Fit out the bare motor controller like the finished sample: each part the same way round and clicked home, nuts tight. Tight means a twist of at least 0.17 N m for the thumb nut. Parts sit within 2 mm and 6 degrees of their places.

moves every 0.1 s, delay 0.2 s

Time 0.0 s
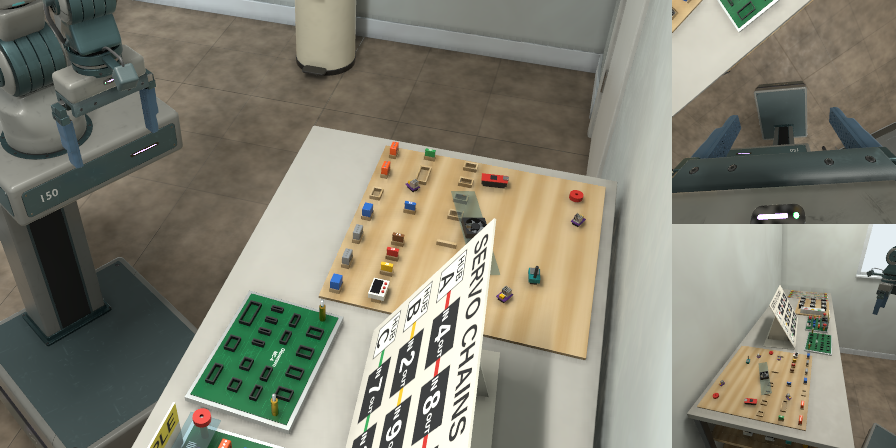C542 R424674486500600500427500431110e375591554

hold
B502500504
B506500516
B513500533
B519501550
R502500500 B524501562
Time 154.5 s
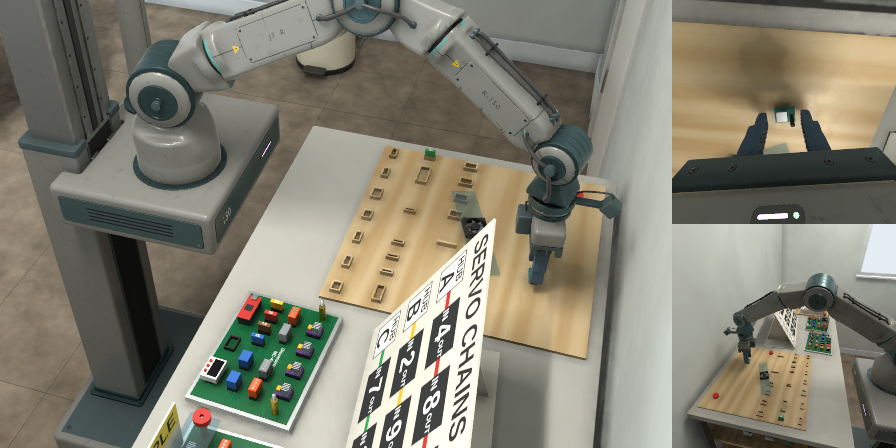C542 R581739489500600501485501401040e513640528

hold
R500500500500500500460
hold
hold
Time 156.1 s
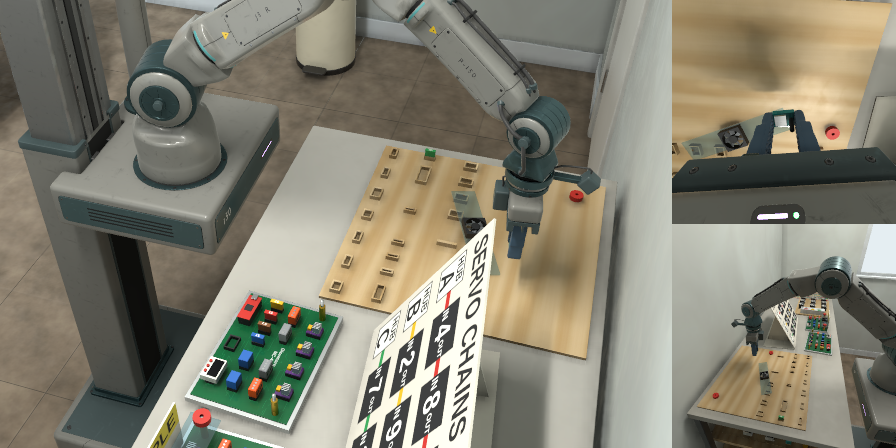C542 R568726491500600500483500401025e506627532

R431500505500503501500
R431500502500503501500
R431500499500503501500e465475501
R432500492500503501500e467479497
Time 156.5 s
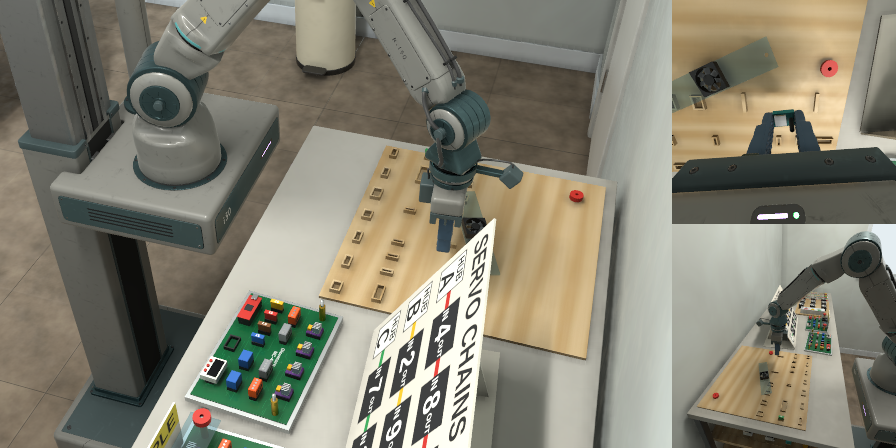C542 R540726493500600500479500402025e490611534

R433500486501503501500e468483492
R435500477501503501500e471487487
R438500470500503500500e475491485
R441500464500503500500
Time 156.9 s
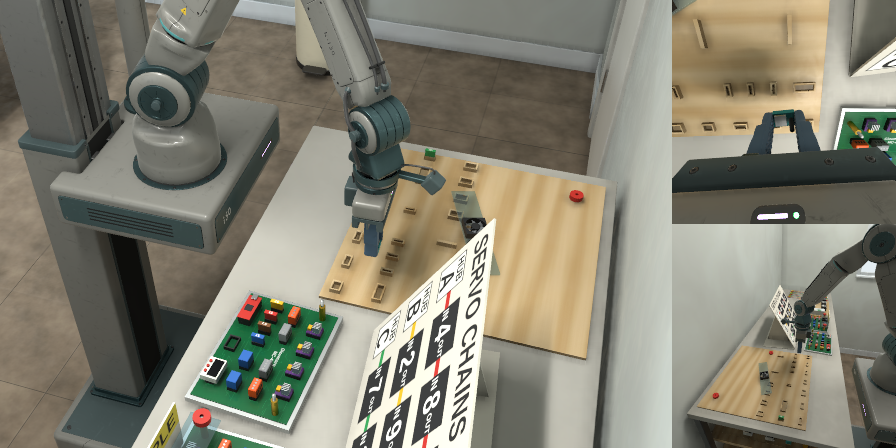C542 R515726490500600500476500403025e475602533

R443500461500503501500
R445500458500503501500
R447501457499503501500
R448505457499503501500
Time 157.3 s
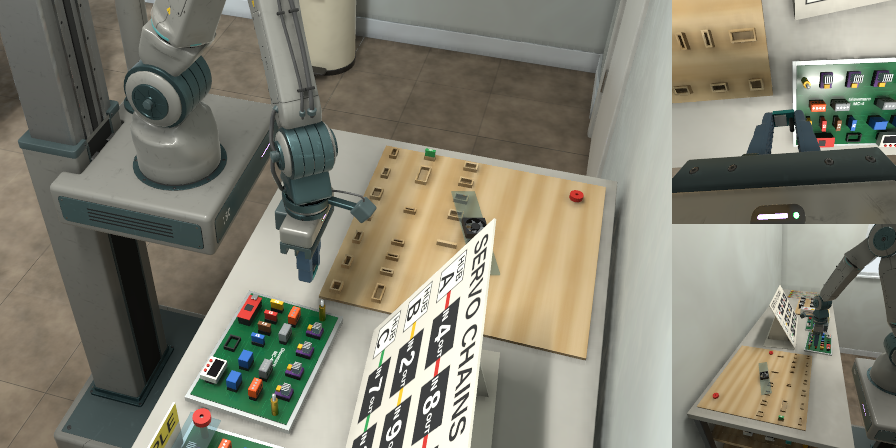C542 R488726474500600501471501404025e466599525

R452510459499503500500
R462517467500502500500
R474520477
R487517489499501501500
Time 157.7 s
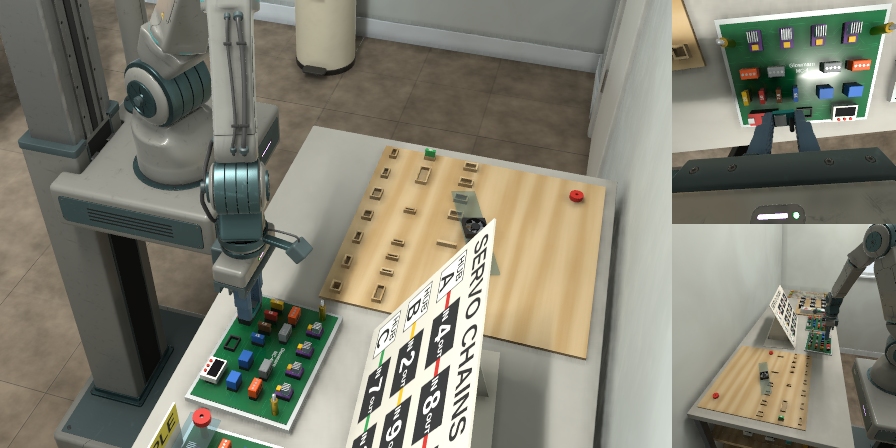C542 R467729457500600501467501406025e462601513

R495510496
hold
hold
R500500500
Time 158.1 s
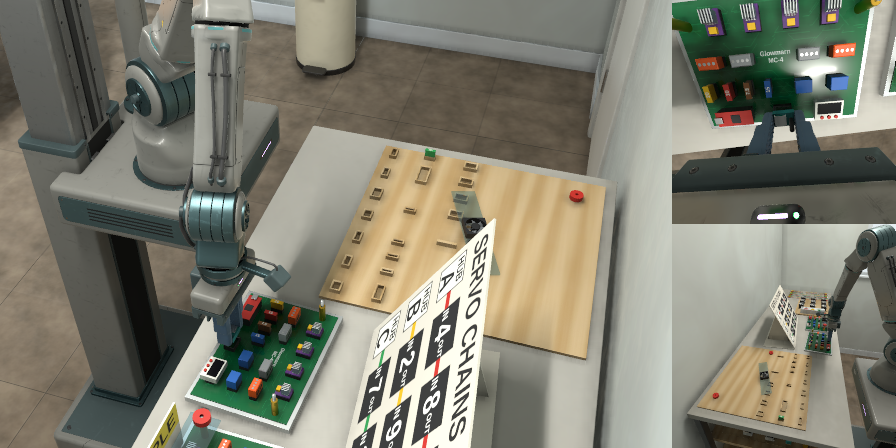C542 R462735452499600500466500406025e463605504

hold
R500501500
R500504501
R500507502
R500507503
R500505502
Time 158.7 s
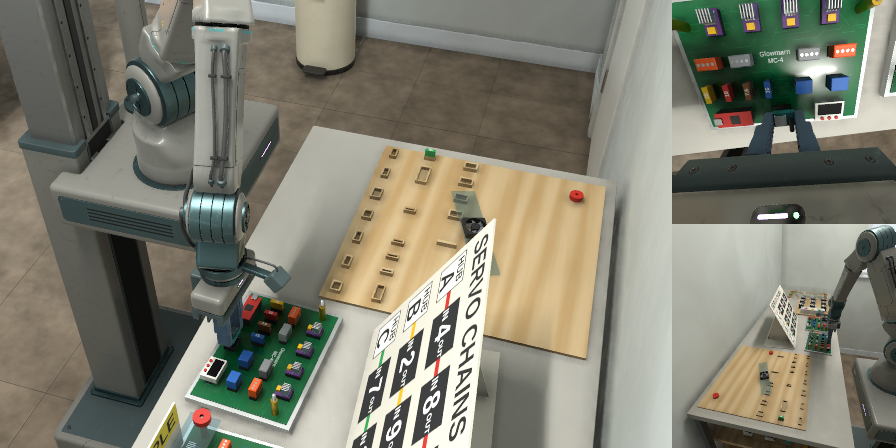C542 R462735452499600500466500406025e463605504

hold
R502502500
R501502499
R501502498
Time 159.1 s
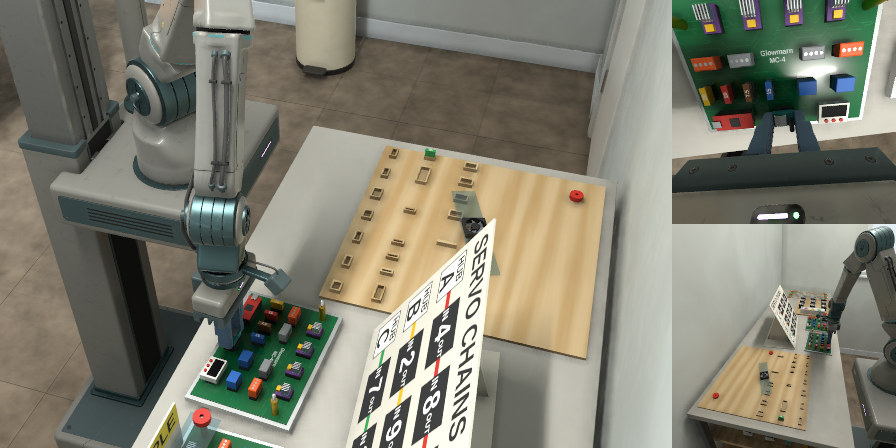C542 R462737453499600500466500406025e464606503

R500503498500499499500
R499503499
R500505500
R500508500
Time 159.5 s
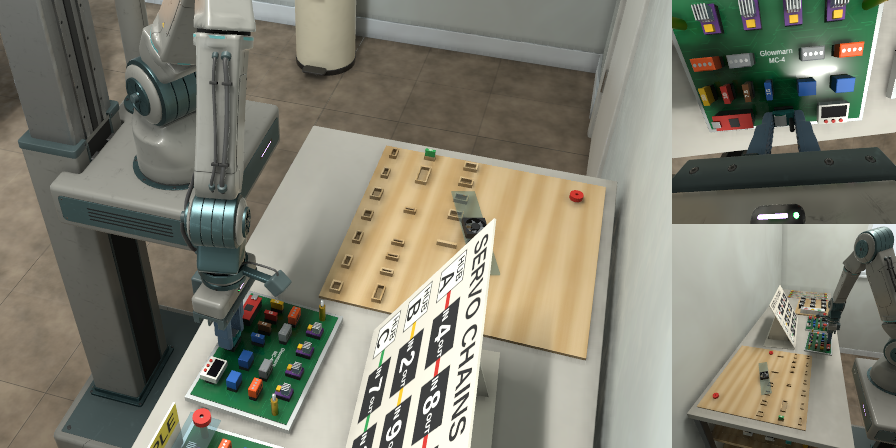C542 R462737453500600501466500406025e464606502

R501511500
R501512500
R501510500
hold
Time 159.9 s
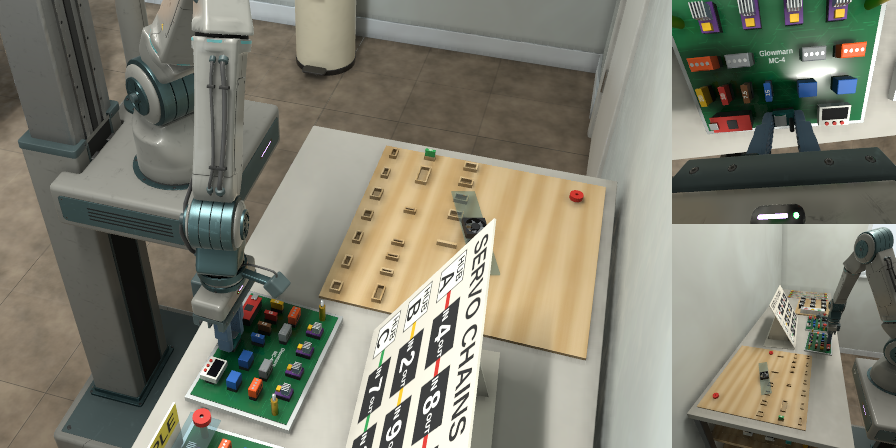C542 R462739453500600500467500406025e463607501

hold
R500503500
R500498500501501501510
R500497500500500500507
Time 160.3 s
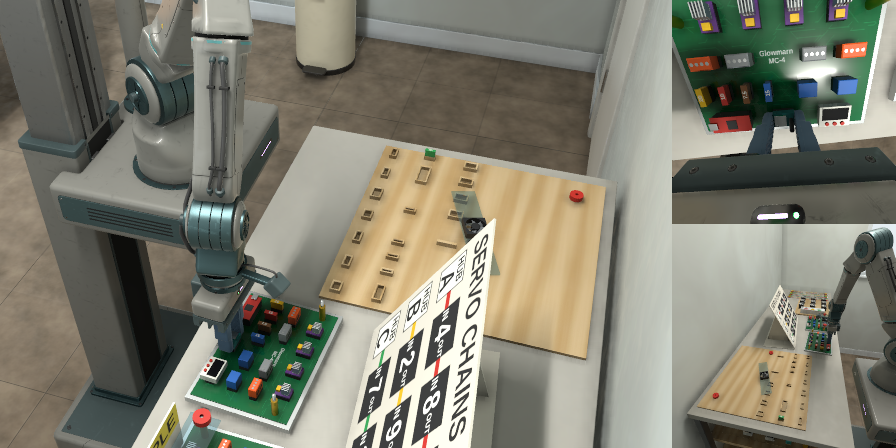C542 R462739453500600500467500406025e463607501

R500496500500500500500
R500498500
hold
hold
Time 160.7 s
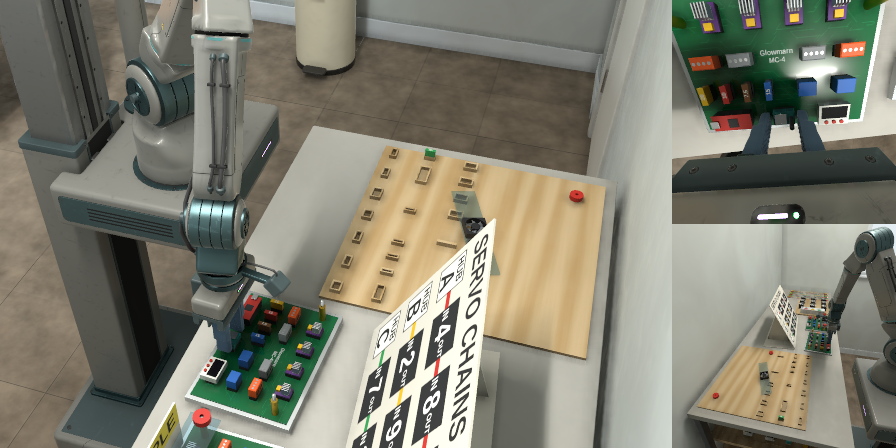C542 R462738453500600501467500406032e463606502

hold
R500495500
R500489500
R500478501
R501471501
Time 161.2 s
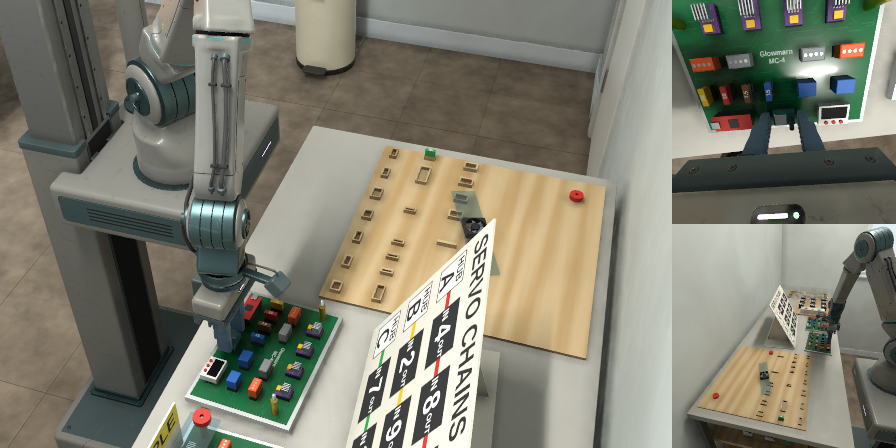C542 R462737453500600501466501406032e463606502

R503475502
R509486506500499500515e500494515
R522495514500497500500e506496515
R535498522500495500500e509497517
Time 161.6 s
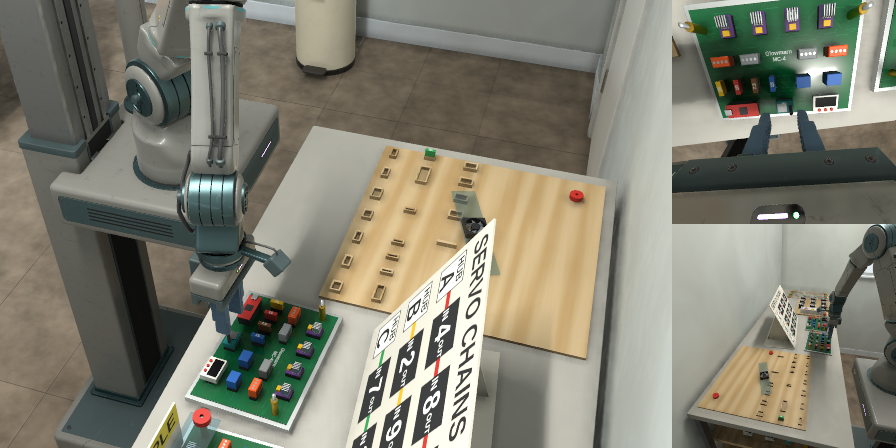C542 R463727453500600500466500406032e460601510

R545500530501494500500
R551500534501493500500
R554500535501493500500
R555500536500493500500
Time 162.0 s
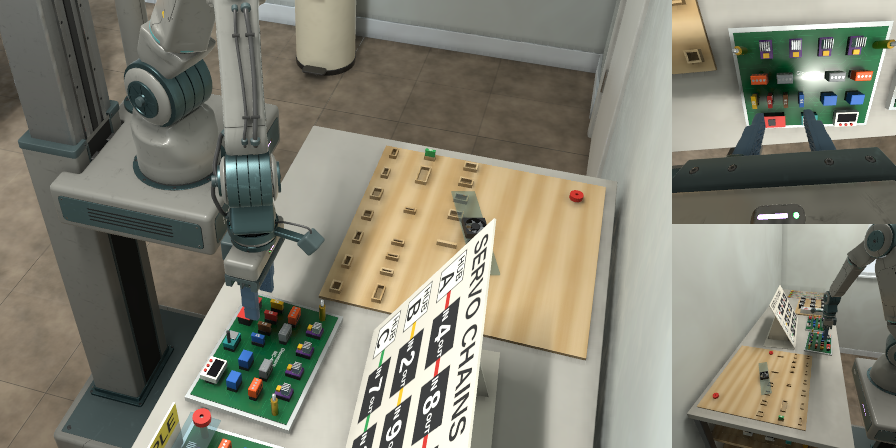C542 R473726460500600500471500404047e463600516

R554500536501493499500
R554500536501493499500
R554500535501493500500
R555500536501493500500
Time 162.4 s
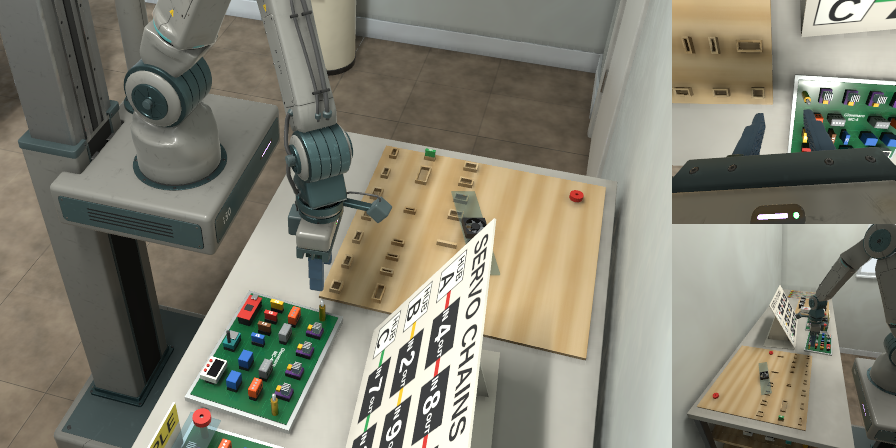C542 R495726474499600501481501402047e469600525

R555500536501493499500
R554501536501493499500e523510518
R554504535500493499500
R554508536500493500500
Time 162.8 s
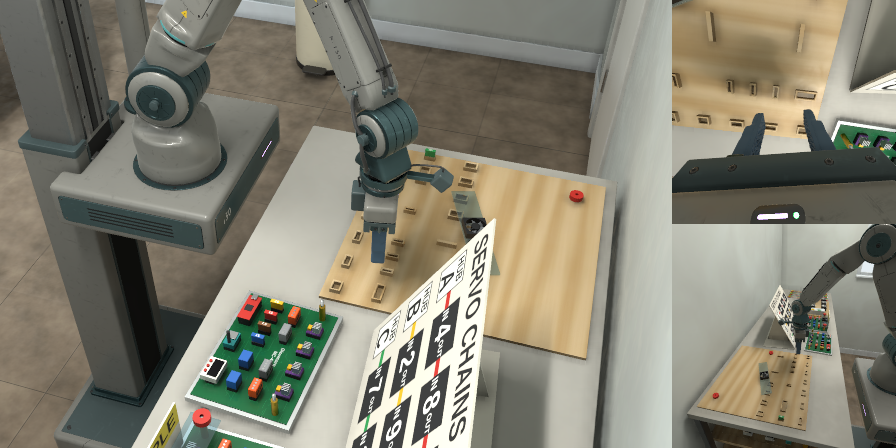C542 R520726491499600502492502400047e477603531

R554511535501492500500
R553513534501493499500
R548513531501494499500
R539511527500495499500
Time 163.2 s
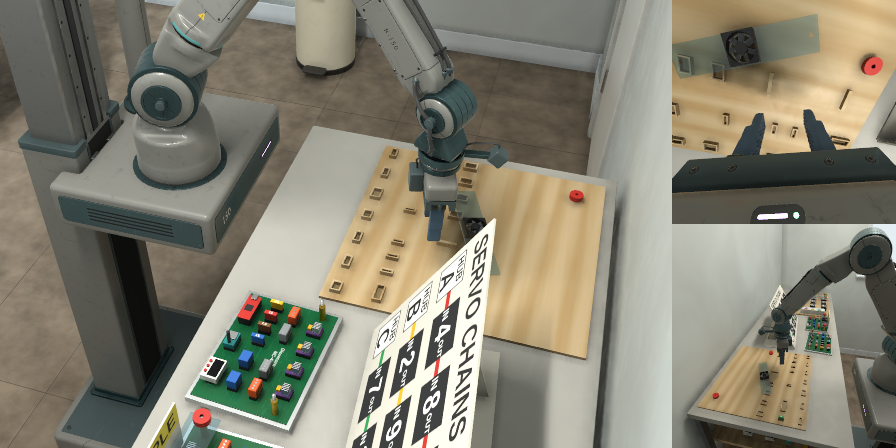C542 R542729506499600503502503400047e489609538

R526506518500496499500
R514503509
R505501503
hold
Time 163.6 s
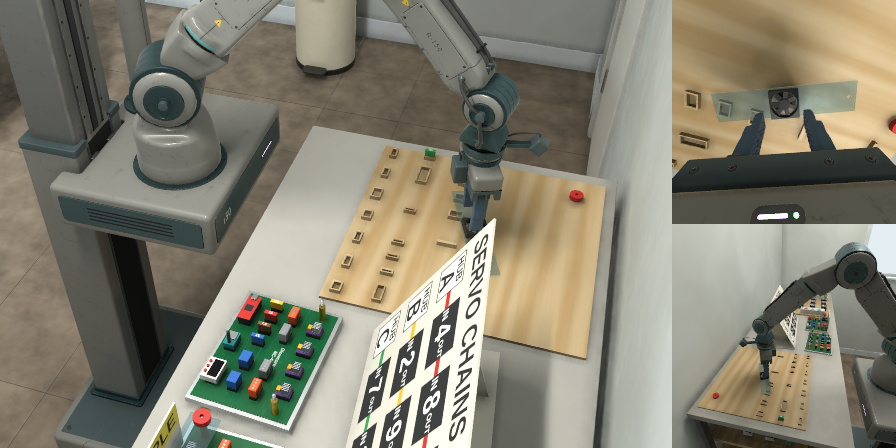C542 R559733517499600503510503401047e498617542

hold
hold
hold
hold
R499501499500500502500
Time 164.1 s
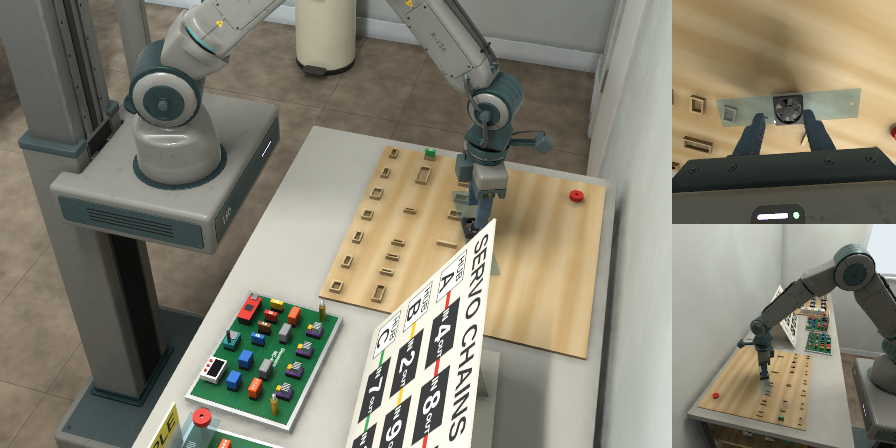C542 R560733518500600503510503401047e499618542

R499502497500500505500
R500505497500500506500
R501508497500500505500
R500512498500501504500
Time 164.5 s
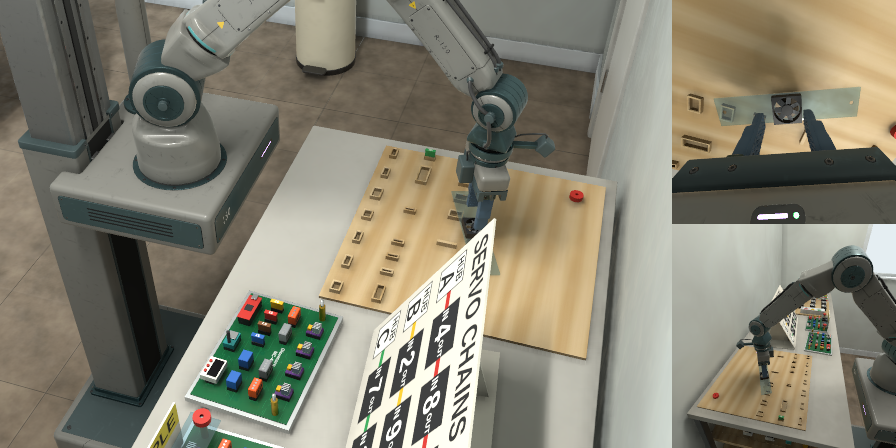C542 R560734517495600503510504401047e500619542

R500513499
R500512500
R500508500
R500505500
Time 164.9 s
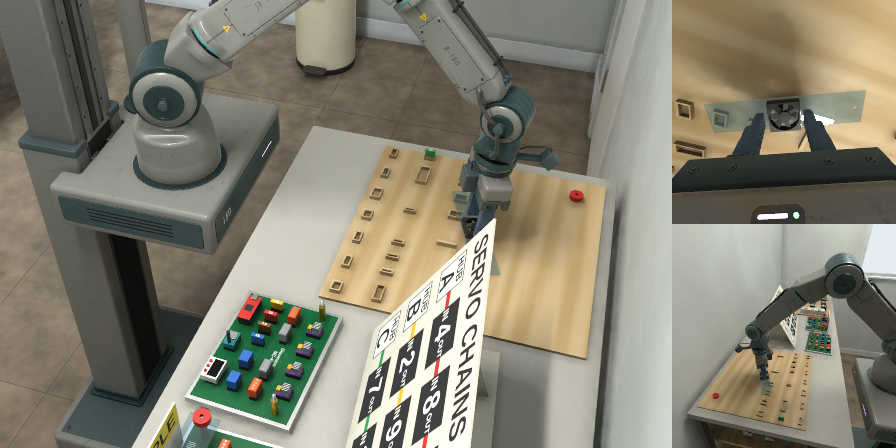C542 R560739517491600503509504401047e504623542

hold
hold
R500499500500500500460
R500500500500500500460
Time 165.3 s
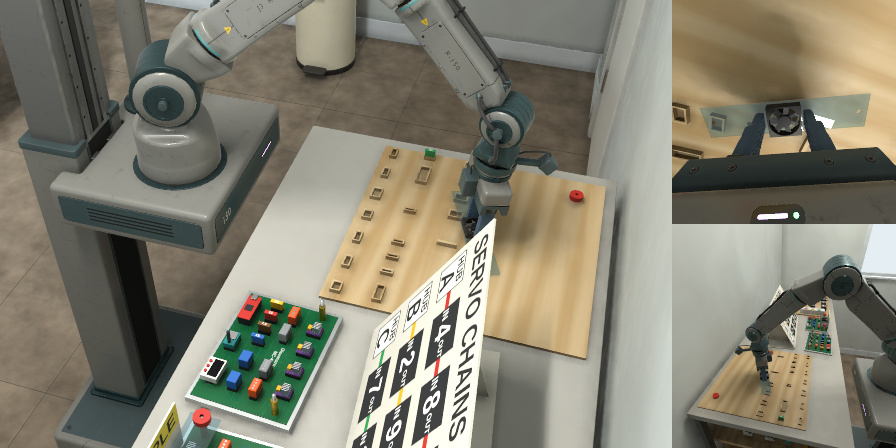C542 R560741517491600503509504401047e505624542

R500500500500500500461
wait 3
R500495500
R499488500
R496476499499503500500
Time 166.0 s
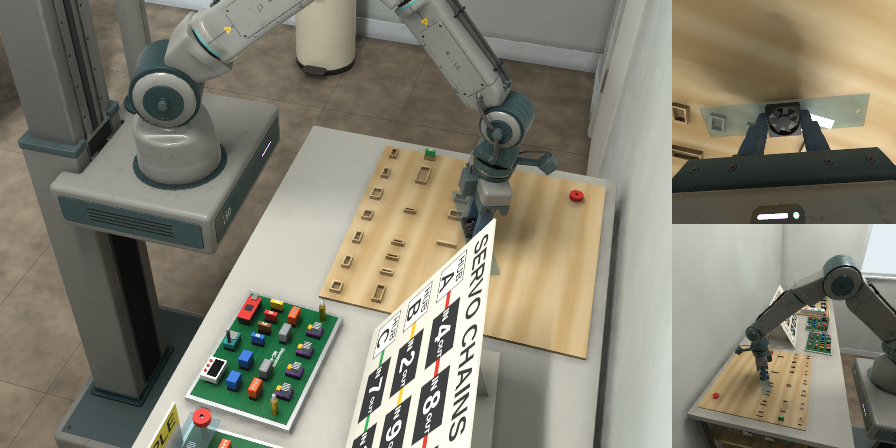C542 R560741517491600503509504401039e505624542

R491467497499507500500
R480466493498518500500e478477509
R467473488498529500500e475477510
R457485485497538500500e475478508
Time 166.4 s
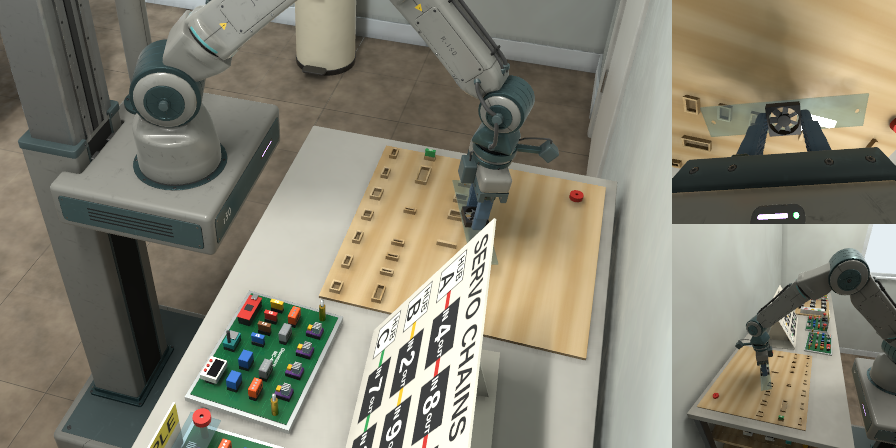C542 R559732516491600503505503400040e500619543

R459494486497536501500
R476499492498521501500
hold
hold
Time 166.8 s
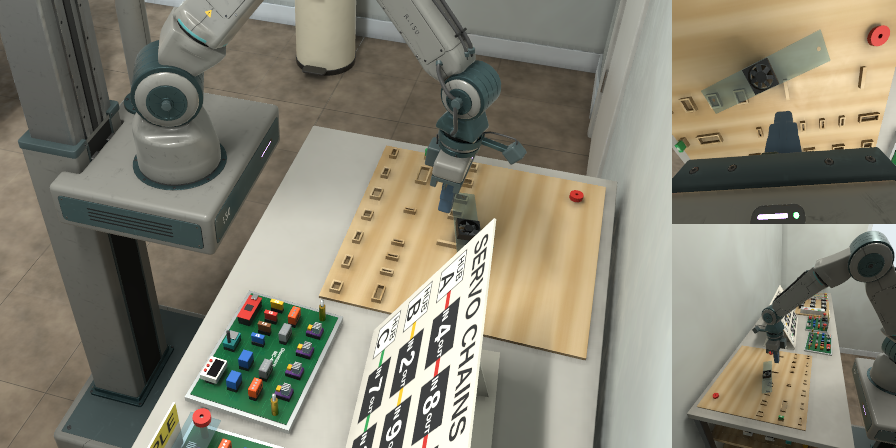C542 R543724511493600503459499409000e490610546

R503500501500498501540
R506500502501494501540
R516500505502486503540
R525501508502479505517
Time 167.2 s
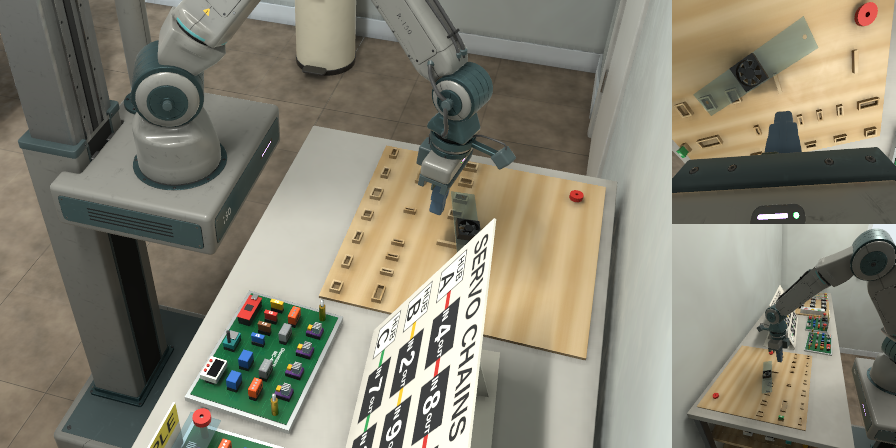C542 R542724510492600502454498411006e490610546

R530505510503475506500
R529510509504476506500
R520516506503482505500
R511520503501490503500
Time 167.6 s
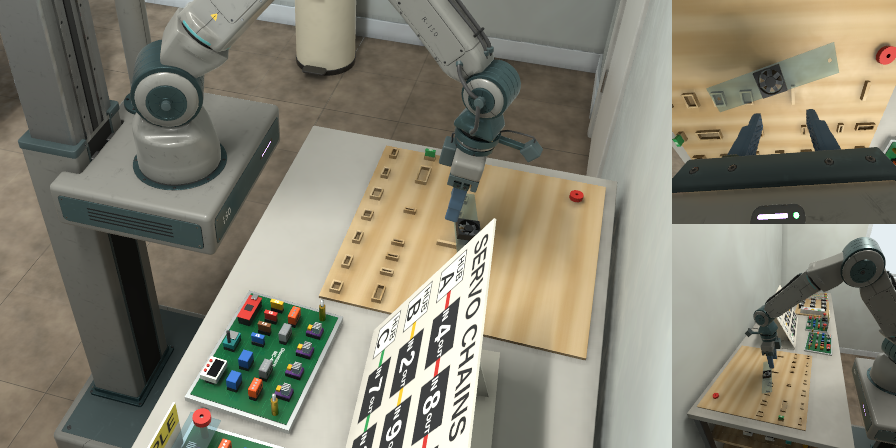C542 R551725513485599503479499402053e496616545

R504516502
R501510500500499499500
R500504500
hold
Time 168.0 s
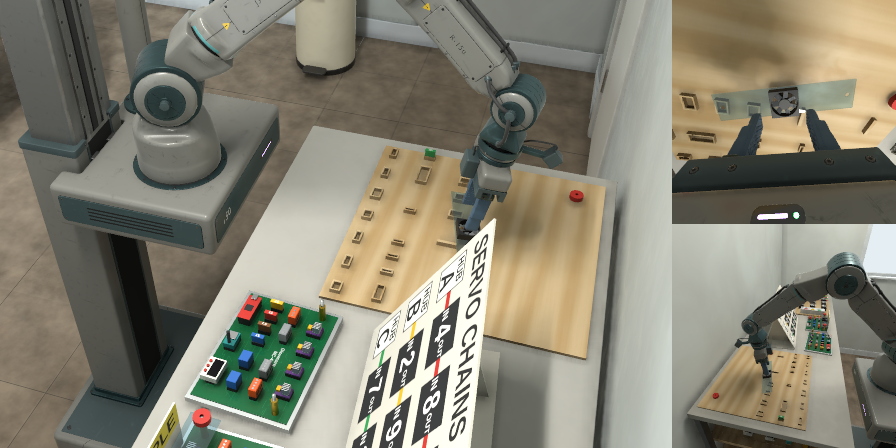C542 R557732515480598502496501400053e504623544

hold
R500500500
R500501500
R500504500501500500500
R500508499501500499500
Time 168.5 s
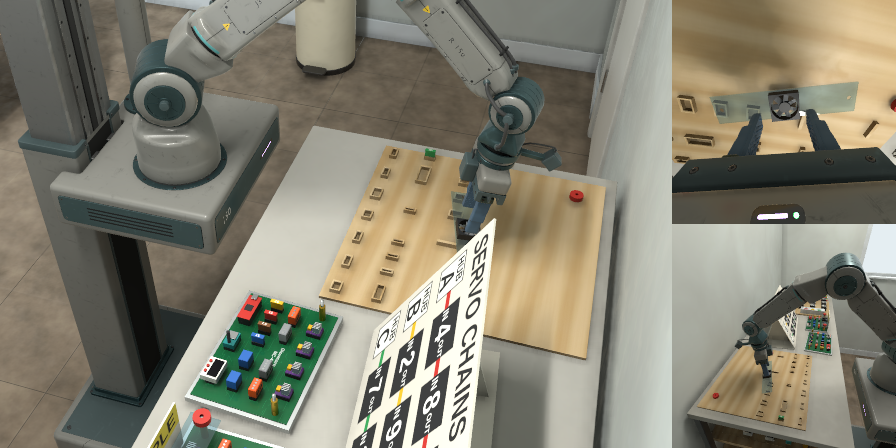C542 R557733515481598502497502400053e504623544

R500512499501499499500
R500514499501499499500
R500513500
R500510500
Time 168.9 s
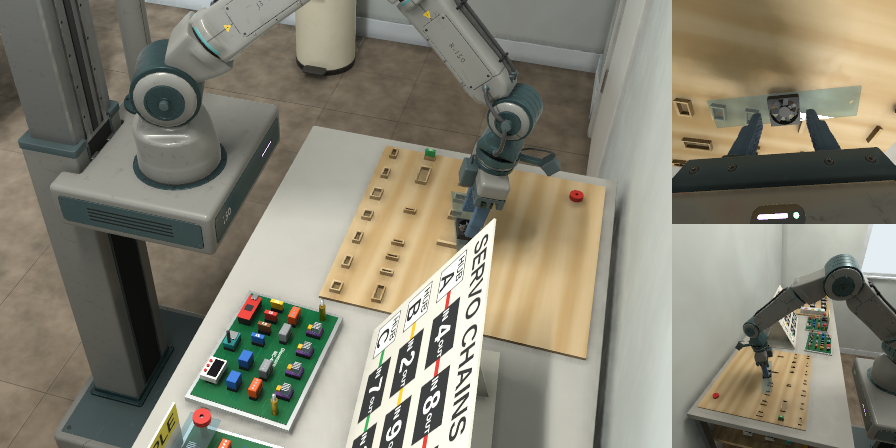C542 R557736515481598503497503400053e505624543

R500506500
R500502500
hold
R500499500500500500460
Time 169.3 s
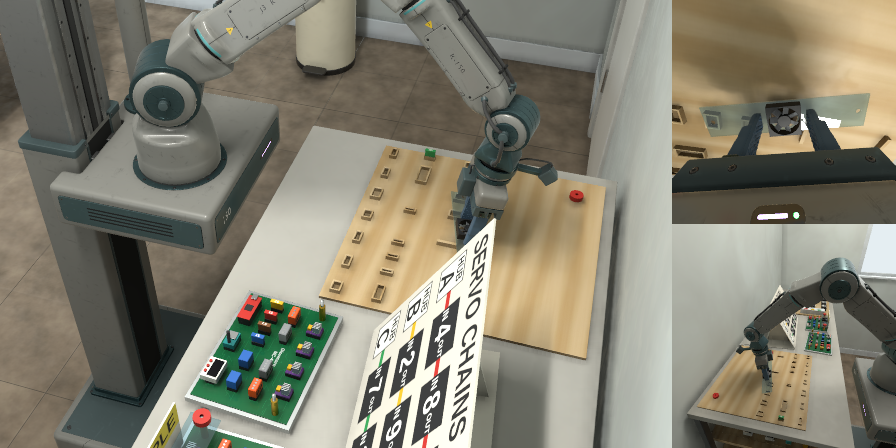C542 R557740515482598504498503400053e506626542

R500500500500500500460
R500500500500500500460
R500500500500500500490
R500500500500500500490
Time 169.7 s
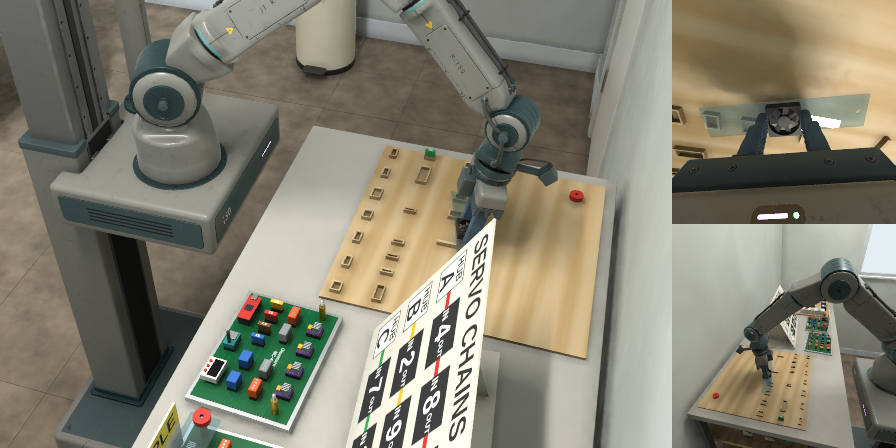C542 R557740515482598504498503400039e506626542

R500500500500500500490
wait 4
R500495500
R499488500500501500500
R497476499500503500500
R492468497499507500500
R481467493497517499500e478476508
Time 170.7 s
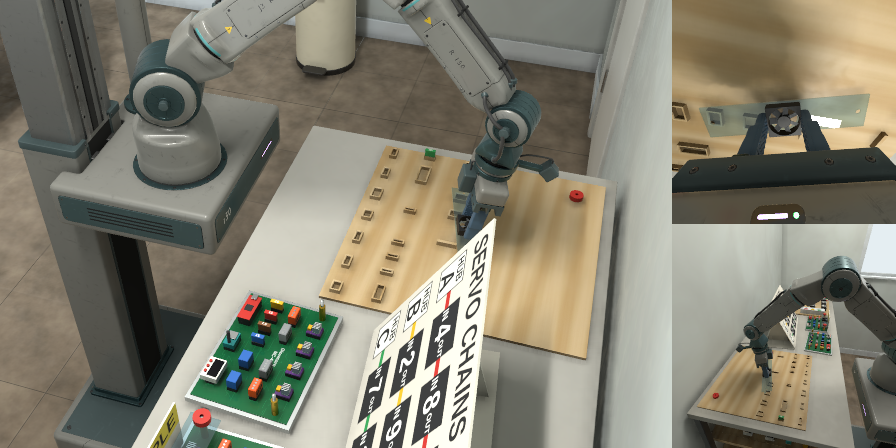C542 R556737515482598504497503400039e505625542

R468473489495528500500e475475510
R458484486494537500500e475477509
R452494483493541500500e477480507
R450500482493543500500e479483506
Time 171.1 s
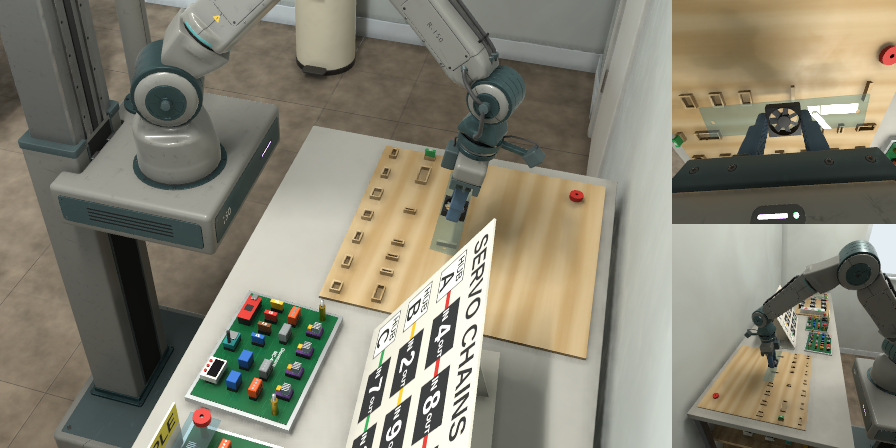C542 R547725512484599504468498405039e497616545

R450500482493544499500e480485505
R451500482494545499500
R451499482494544499500
R451500481495544500500
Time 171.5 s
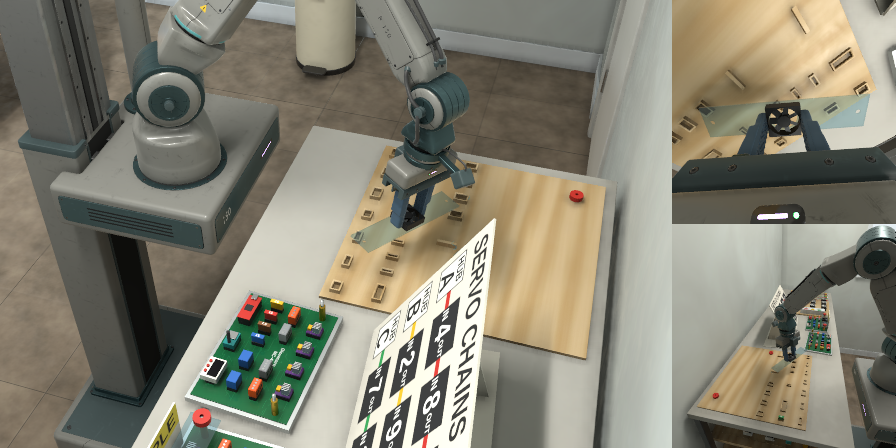C542 R527725504487599503419491443039e488608547

R451500480495544500500
R451500478495545499500
R453499477495544499500
R455499473496544499500e499499495
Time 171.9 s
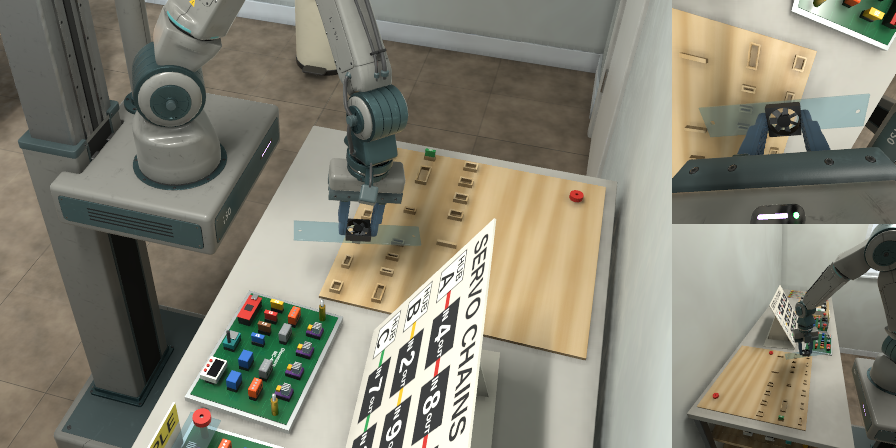C542 R506725496490599503401490503039e481604547

R459500468496544500500e507504491
R466501461496544499500e515509484
R475500455497544499500
R487500450497544499500
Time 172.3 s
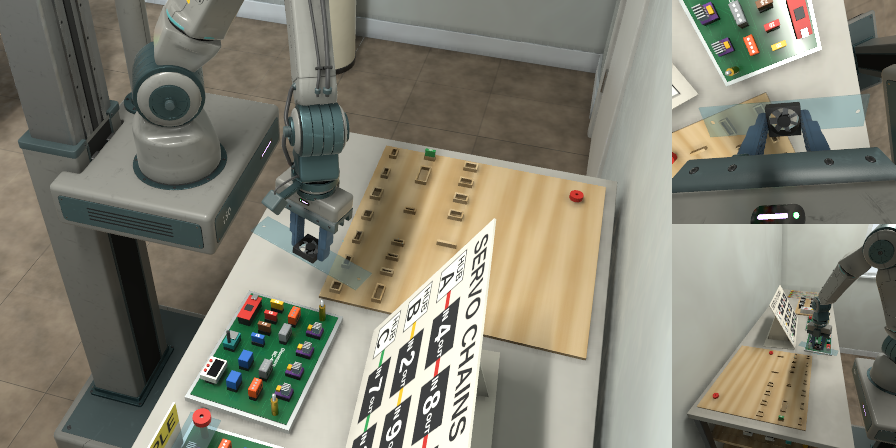C542 R489725484493600502423493563039e479603544

R496500448497545499500
R503500447497544498500
R507500448498543498500
R508502453498539498500
